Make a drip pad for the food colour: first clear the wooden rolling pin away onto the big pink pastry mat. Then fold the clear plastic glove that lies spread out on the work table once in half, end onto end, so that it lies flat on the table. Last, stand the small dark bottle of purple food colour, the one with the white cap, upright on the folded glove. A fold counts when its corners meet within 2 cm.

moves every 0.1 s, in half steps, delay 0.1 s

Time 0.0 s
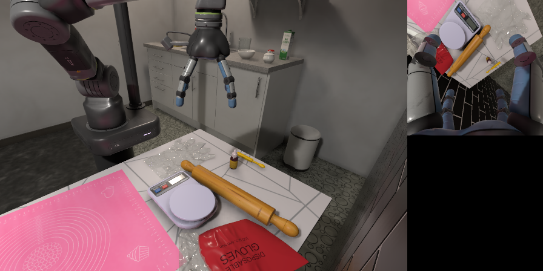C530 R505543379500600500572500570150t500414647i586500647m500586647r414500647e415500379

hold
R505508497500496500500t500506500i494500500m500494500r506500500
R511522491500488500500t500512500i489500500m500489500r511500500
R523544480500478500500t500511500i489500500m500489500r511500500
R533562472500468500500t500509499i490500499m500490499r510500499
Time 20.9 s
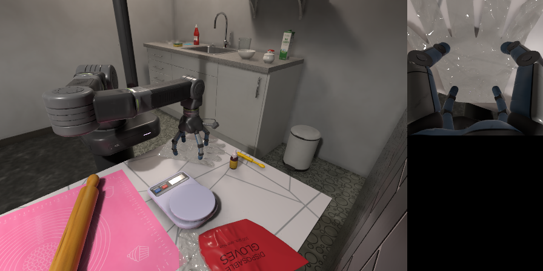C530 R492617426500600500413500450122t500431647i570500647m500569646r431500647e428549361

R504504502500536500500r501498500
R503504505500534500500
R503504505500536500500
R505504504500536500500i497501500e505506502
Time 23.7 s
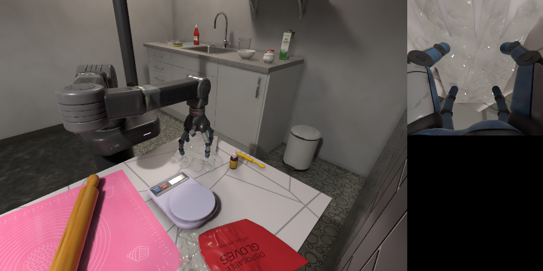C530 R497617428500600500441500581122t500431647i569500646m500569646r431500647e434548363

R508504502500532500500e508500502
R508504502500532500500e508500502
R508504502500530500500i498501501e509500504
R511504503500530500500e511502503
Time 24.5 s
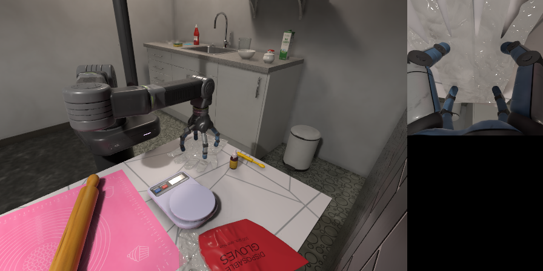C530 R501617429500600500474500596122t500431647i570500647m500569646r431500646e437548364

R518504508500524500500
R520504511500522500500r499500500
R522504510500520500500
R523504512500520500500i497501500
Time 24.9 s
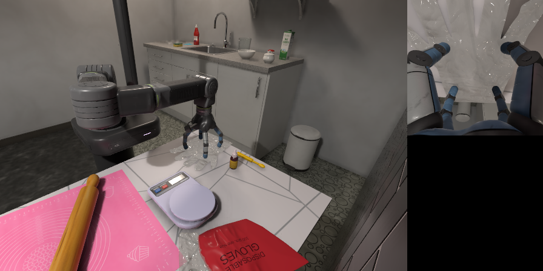C530 R504617431500600500487500599122t500431647i570500647m500569646r431499646e440547365

R523504512500518500500e522508510
R522504510500516500500r499501501
R518504508500512500500
R512504505
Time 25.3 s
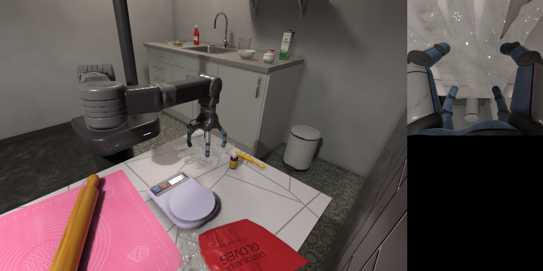C530 R508617433500600500498500600122t500431647i568501646m500569646r431500646e444547367

Ri498500501
R501504502
Ri498500501r501500500
hold
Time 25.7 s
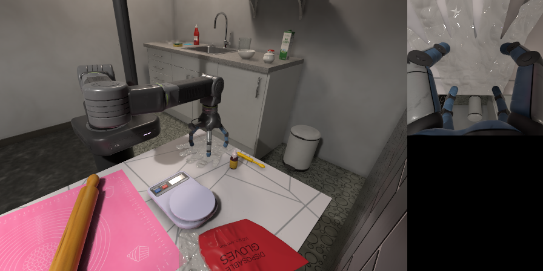C530 R509617433500600500501500600122t500431647i568500647m500569646r430500647e445547368

hold
Ri499500500
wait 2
Rr501501500
R500502500
R500492500
R500480500500498500500
R500470500500488500500r501500500
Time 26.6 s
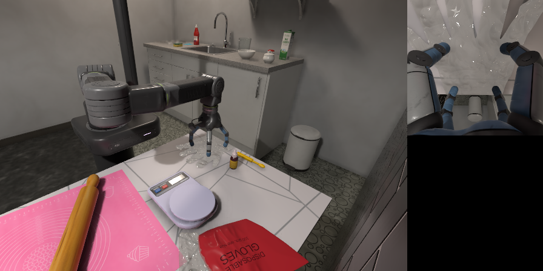C530 R510616433500600500501500600122t500431647i568500647m500569646r431500647e446547368

R500468500500474500500i501500500
R501468502500452500500r500499500e500496500
R502468503500432500500e503500501
R505468504500418500500e504500502
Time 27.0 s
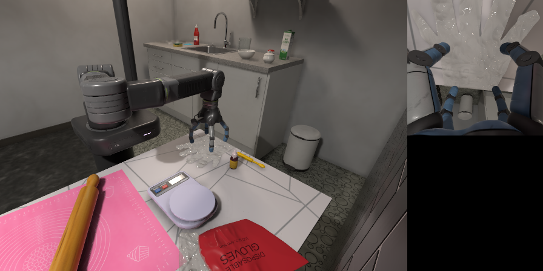C530 R510611433500600500482500598122t500431647i568500647m500569646r431500647e445545368

R505468504500412500500e504496502
R504468502500410500500e504496502
R502468503500410500500e504498502
R504470502500410500500e506500503
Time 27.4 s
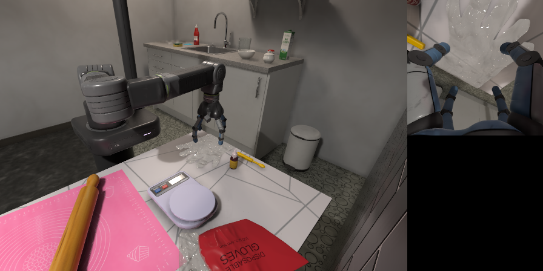C530 R510605434500600500435500576122t500431647i569500647m500569646r431500647e446545369

R505472504500410500500e506500503
R505474504500412500500e506500503
R502474503500416500500e506500503
R501478502500430500500e504500502
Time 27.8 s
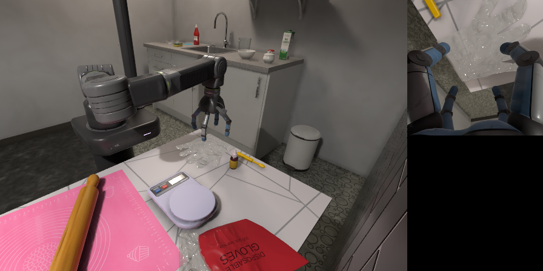C530 R511600435500600500405500531122t500431647i569500647m500569646r431500647e447545369

R501484502500448500500e504500502
R501492502500470500500
hold
hold
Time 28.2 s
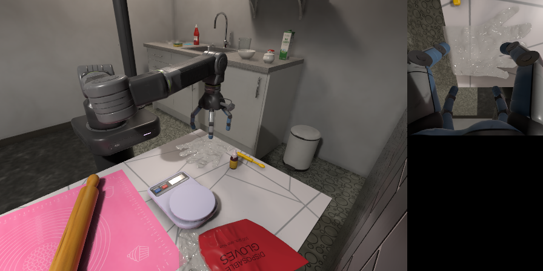C530 R511597435500600500400500501122t500431647i569500647m500569646r431500647e448545370

hold
R513502511494502506500t500503500i498500500m500497500r503500500
R525506525488502511500t500508500i492500500m500491500r508500500
R544512544481500520500t500512500i488500500m500488500r512500500
R554516555477500524500i488500500m500488500r512500500
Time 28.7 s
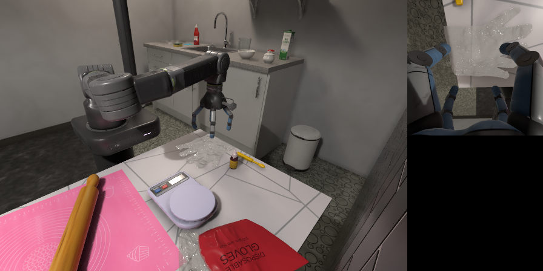C530 R514598437496600496400496502112t500436647i565500647m500564646r436500647e456542375

R563520563472500527500t500506500i488500500m500488500r512500500e613470622
R563522563470500528500t500504500i488500500m500488500r512500500e604462639
R559524559470500528500t500504500i488500500m500488500r512500500e592466646
R552526551470500528500t500506500i489500500m500489500r511500500e578480649
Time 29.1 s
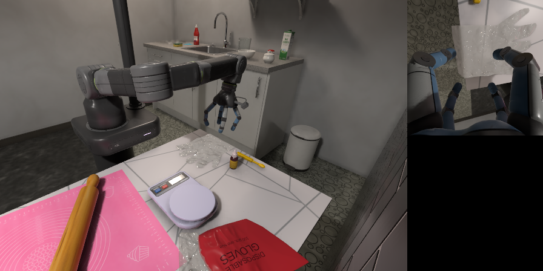C530 R524601447479596480402479504089t500445647i550500647m500550646r450500647e475537398

R545530543470500528500t500509500i495500500m500495500r505500500e565500647
R538536538470500528500t500512500i495500500m500496500r505500500e553518647
R531542531472500527500t500503499i494500499m500494499r506500499e542536644
R523544524472498527500t500512497i478500494m500478494r522500494e531548639
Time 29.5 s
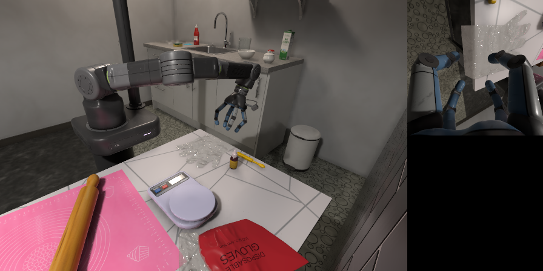C530 R531607455462585464408462509071t500455647i542500647m500542647r458500647e485539425

R515544514475498525500t500503500i499500500m500499500r501500500e517544631
R508538509478498522500t500511498i490500497m500490497r510500497e506534621
R505534504t500498502i510500503m500511503r489500503e500520585
R503534501493500504500t500498501e498512549
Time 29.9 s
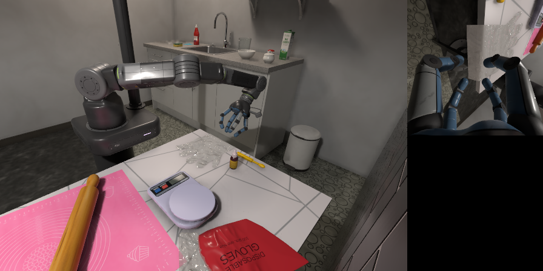C530 R533613457451573453414451514055t500461646i533500645m500533645r467500645e487545442

R498534497i509500502e498504517
R495532496e500502504
R495522496
hold
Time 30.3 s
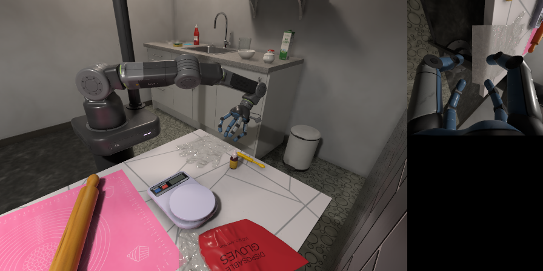C530 R533619457449571451415450516064t500460647i540500647m500540647r460500647e487547448

hold
hold
hold
R499502498t500496500i504500500m500504500r496500500
R498504497t500497500i503500500m500503500r498500500
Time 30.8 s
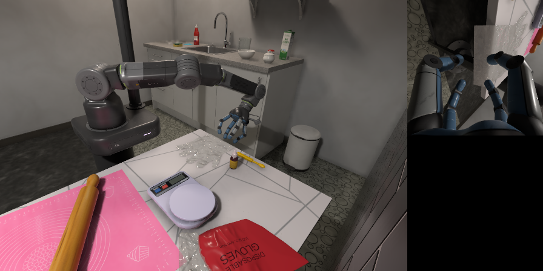C530 R533620456449571451415450516065t500460647i541500647m500540647r459500647e487547448

R497506495t500494500i506500500m500506500r494500500
R496508493t500498500i502500500m500502500r498500500
R493508492t500493500i507500500m500507500r493500500
R491510492t500498500i502500500m500502500r497500500
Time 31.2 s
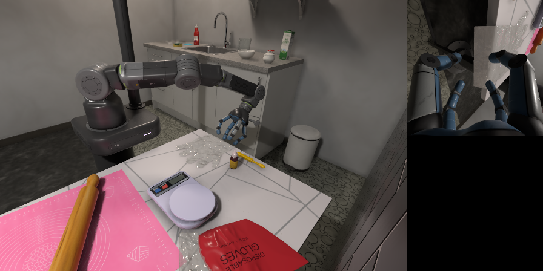C530 R532621455449571451415450516074t500455647i545500647m500545647r455500647e487547447

R491508492t500493500i507500500m500507500r492500500
R490508490t500498500i502500500m500502500r497500500
R488504486t500493500i508500500m500508500r493500500
R485504486t500498500i503500500m500503500r498500500
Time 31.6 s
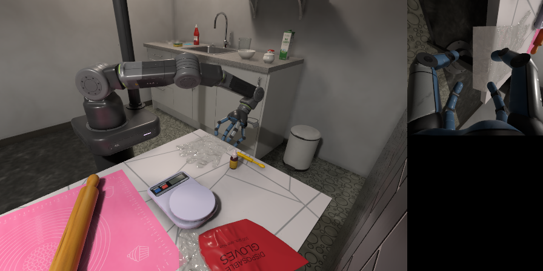C530 R530623453449571451415450516086t500448647i551500647m500551647r449500647e487544444

R483502487t500493500i508500500m500508500r493500500
R482502485t500493500i508500500m500508500r492500500
R483502482
R483502482
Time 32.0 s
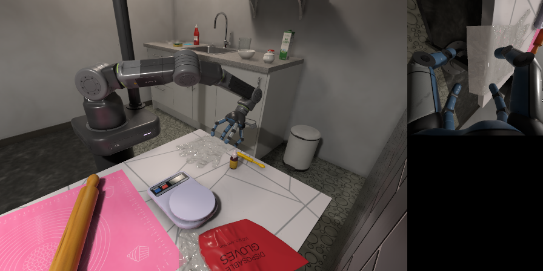C530 R527623451449571451415450516101t500441647i558500647m500558647r442500647e487542441

R482500480
R480498481t500499500
R480500481
R481500483t500501500i499500500m500499500r501500500
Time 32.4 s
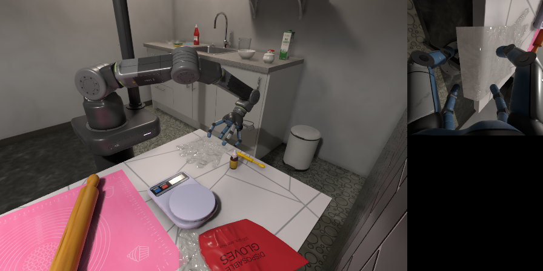C530 R524623448449571451415450516105t500439647i561500647m500561647r439500647e486538436

R484500484t500501500
R488498486t500503500i498500500m500498500r502500500
R492496491t500504500i495500500m500495500r505500500
R495496496t500512499i482500499m500483499r517500499
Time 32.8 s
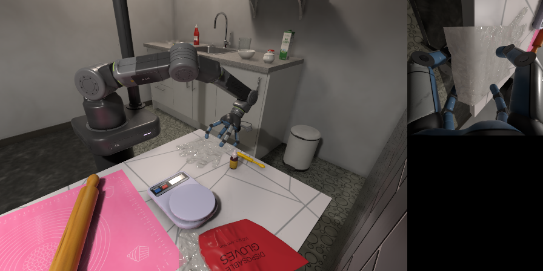C530 R521623445449571451415450516103t500441647i560500647m500560647r440500647e485535433

R499496498t500503500i496500500m500496500r503500500
R501496502t500503500i494500500m500494500r506500500
Rt500515498i480500496m500479496r521500496
Rt500521496i471500493m500471493r529500493
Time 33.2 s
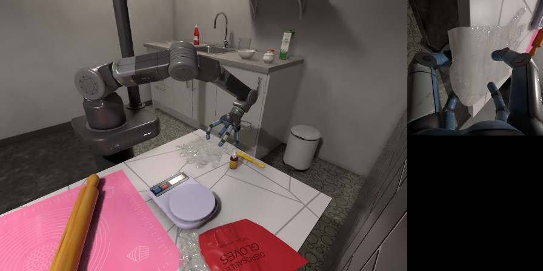C530 R521623445449571451415450516087t500447647i550500647m500550647r449500647e485534432

Rt500515498i481500496m500481496r520500496
Rt500506500i492499500m499492500r506500500
hold
Ri497498501m498497501r503501500
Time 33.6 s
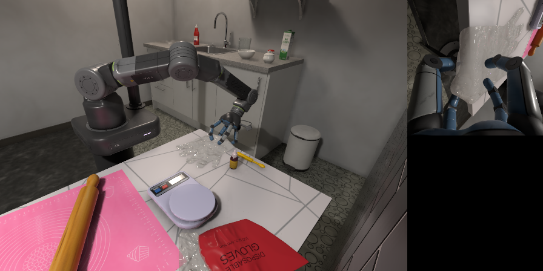C530 R521622445449570450415450516054t500463645i533502644m502533644r466499645e485534433

R499504498t500502500i498498501m498498501r502501500
R500500500500500500500t500501500i499498501m498499501
Rr502501500
Rt500502500
Ri499498500m498499500
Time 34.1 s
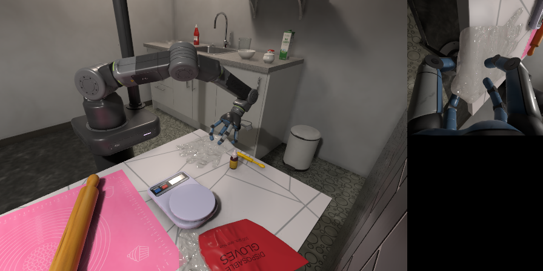C530 R521622445449570450415449516054t500463646i533502645m502533645r465499646e485535433

R500500500500500500500
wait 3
Rt500503500i498498500m498498500r503501500
Rt500499500i502498501m498502501r500501500
Rt500487501i516498502m498516502r486501501
Rt500475501i529498502m498529502r473501501
Rt500474500i530499500m499530500r471501500
Rm500521499
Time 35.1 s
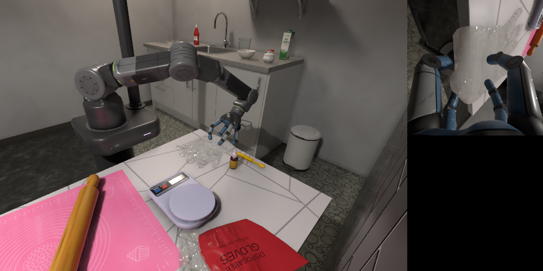C530 R521622445449570450415449516078t500451647i545500648m500545648r455500647e485535433

hold
hold
hold
Rr499500500
hold
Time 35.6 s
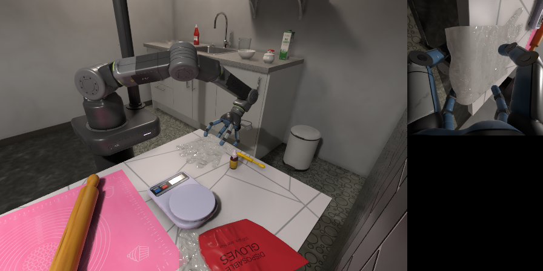C530 R521622445449570450415449516115t500434647i565500647m500566647r434500647e485535433

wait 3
R501498502
R504494502
R506490506498500504500
R507488508496500505500
R508488509494500506500
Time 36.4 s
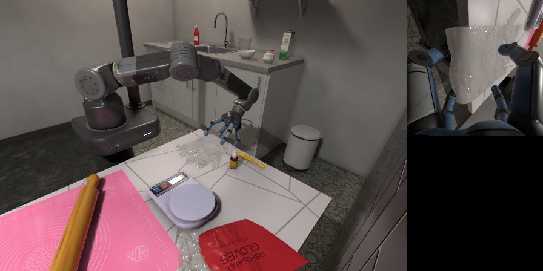C530 R522620446448568449416448517115t500434647i565500647m500566647r434500647e485536435

R509486508494500506500e503510530
R509486508494500506500e503508533
R508484509494500506500e502508536
R508484507494500506500e500508532
